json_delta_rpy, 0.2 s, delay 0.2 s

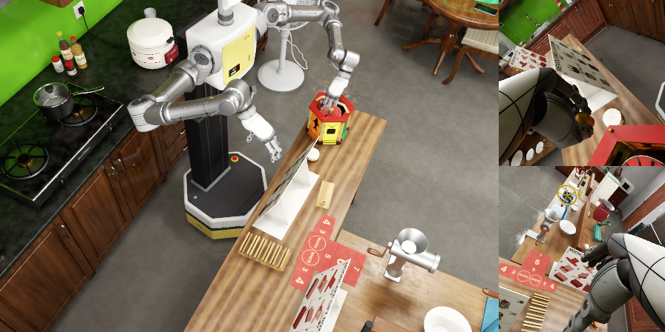R 559 -399 643, 0 0 -100, 100 0 0, 104, tips 9 -10 133, 25 112 135, 6 113 135, -11 113 131. L 484 245 292, 0 -3 -100, -14 99 -3, 10, tips 16 -38 134, 26 -66 135, 7 -62 135, -11 -47 60. Base. Camera 1144 -1243 1898, -36 48 -80, 79 62 1

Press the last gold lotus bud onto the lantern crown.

{"right": {"position": {"x": 0.5, "y": -0.1, "z": -0.2}}, "left": {"position": {"x": -1.3, "y": -1.1, "z": -18.9}, "rotation": {"roll": 0.0, "pitch": 0.2, "yaw": 0.3}, "grip": 0.00, "thumb": {"thumb_x": 0.0, "thumb_y": -1.6, "thumb_z": -0.6}, "index": {"index_x": -0.3, "index_y": 1.4, "index_z": -0.3}, "middle": {"middle_x": 0.0, "middle_y": 1.0, "middle_z": -0.1}}}
